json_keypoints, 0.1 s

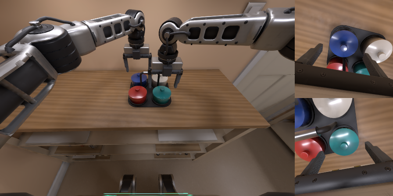R 464 -72 982, 0 0 -100, 0 -100 0, 106. L 585 47 988, 0 0 -100, 0 -100 0, 106. Base. Head 0 48. Camera 119 0 1276, 67 0 -74, 0 -100 0
{"right": {"points": [463.8, -72.6, 1102.2, 463.5, -9.2, 982.4, 463.7, -135.1, 982.0]}, "left": {"points": [584.7, 46.7, 1107.6, 584.6, -16.2, 987.6, 584.7, 109.8, 987.7]}, "base": [0.0, 0.0, 0.000], "head": [-0.002, 0.839]}

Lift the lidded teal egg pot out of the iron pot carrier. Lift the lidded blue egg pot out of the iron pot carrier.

{"right": {"points": [464.1, -72.6, 1096.8, 464.1, -9.1, 977.1, 464.1, -135.0, 976.5]}, "left": {"points": [584.7, 46.3, 1101.6, 584.7, -16.7, 981.6, 584.7, 109.3, 981.6]}, "head": [-0.003, 0.839]}
